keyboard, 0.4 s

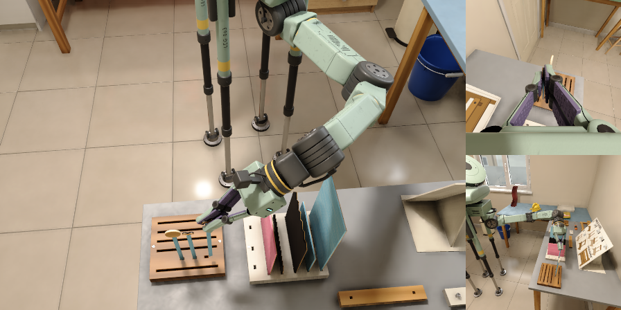R -53 702 346, -77 58 -25, -34 -5 94, 3. Base. Camera 924, -1 81 58, 100 1 0

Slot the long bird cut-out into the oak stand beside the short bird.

> a11 f10 w2 e13 x3
